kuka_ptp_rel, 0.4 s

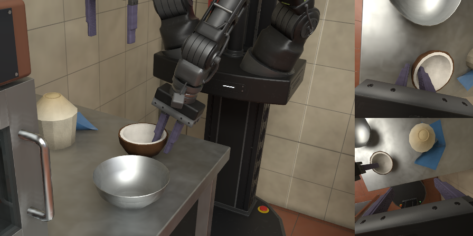R joints -9 2 3 112 -21 72 20, 419 -197 265, 0 0 -100, 0 -100 0, 110. L joints -26 44 -18 103 17 36 -1, 505 11 42, 0 -31 -95, 0 -95 31, 25. Torso joints 561. Camera 1314 420 532, -83 -38 -42, -44 90 6

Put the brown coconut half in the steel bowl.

L: PTP_REL {A1 0.02, A2 0.06, A3 0.05, A4 0.01, A5 0.04, A6 -0.13, A7 -0.02}
L: GRIP(0.0)
